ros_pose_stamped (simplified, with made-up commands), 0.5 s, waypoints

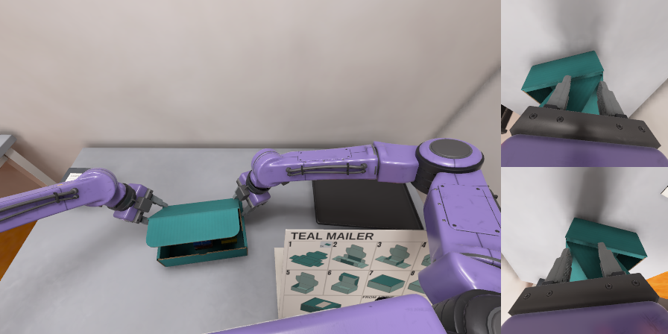R 449 -37 116, 8 34 -94, -92 -33 -20, 50. L 455 221 115, 6 -35 -94, 91 -37 20, 50. Base. Head -9 53. Camera 123 -12 739, 60 -9 -80, -16 -99 0
right_pose: {position: {x: 0.4494, y: -0.0367, z: 0.1157}, orientation: {x: -0.814, y: 0.554, z: 0.066, w: 0.165}}
right_gripper: {position: 0.0501}
left_pose: {position: {x: 0.4555, y: 0.2205, z: 0.1151}, orientation: {x: 0.825, y: 0.537, z: -0.070, w: 0.165}}
left_gripper: {position: 0.0503}
base: {forward: 0.0000, left: 0.0000, turn_left: 0.000}
head: {pan: -0.157, tilt: 0.924}

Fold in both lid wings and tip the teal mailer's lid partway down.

right_pose: {position: {x: 0.4482, y: -0.0365, z: 0.1007}, orientation: {x: -0.814, y: 0.554, z: 0.067, w: 0.163}}
right_gripper: {position: 0.0498}
left_pose: {position: {x: 0.4542, y: 0.2207, z: 0.0993}, orientation: {x: 0.825, y: 0.537, z: -0.071, w: 0.164}}
left_gripper: {position: 0.0501}
base: {forward: 0.0002, left: 0.0000, turn_left: 0.000}
